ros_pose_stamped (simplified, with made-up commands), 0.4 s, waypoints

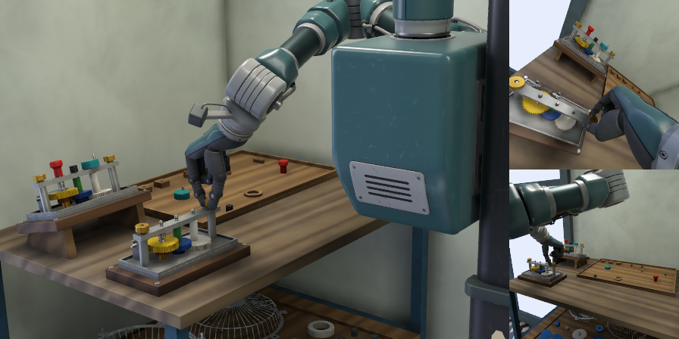R 445 -11 93, 0 0 -100, 99 -11 0, 2, tips 19 34 124, 17 57 125, 7 45 70, -10 41 62, -21 40 56. Camera -471 955 518, 62 -74 -27, -77 -64 -3
pose: {position: {x: 0.4454, y: -0.0108, z: 0.0932}, orientation: {x: 0.745, y: 0.667, z: 0.001, w: 0.001}}
gripper: {position: 0.0021}
thumb: {thumb_x: 0.0187, thumb_y: 0.0340, thumb_z: 0.1236}
index: {index_x: 0.0166, index_y: 0.0574, index_z: 0.1249}
middle: {middle_x: 0.0066, middle_y: 0.0448, middle_z: 0.0700}
ring: {ring_x: -0.0097, ring_y: 0.0408, ring_z: 0.0623}
little: {little_x: -0.0209, little_y: 0.0405, little_z: 0.0558}

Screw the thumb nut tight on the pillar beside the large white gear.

pose: {position: {x: 0.4445, y: -0.0153, z: 0.0928}, orientation: {x: 0.748, y: 0.664, z: 0.000, w: 0.000}}
gripper: {position: 0.0106}
thumb: {thumb_x: 0.0028, thumb_y: 0.0299, thumb_z: 0.1241}
index: {index_x: 0.0278, index_y: 0.0611, index_z: 0.1253}
middle: {middle_x: 0.0066, middle_y: 0.0447, middle_z: 0.0691}
ring: {ring_x: -0.0098, ring_y: 0.0409, ring_z: 0.0618}
little: {little_x: -0.0207, little_y: 0.0404, little_z: 0.0554}
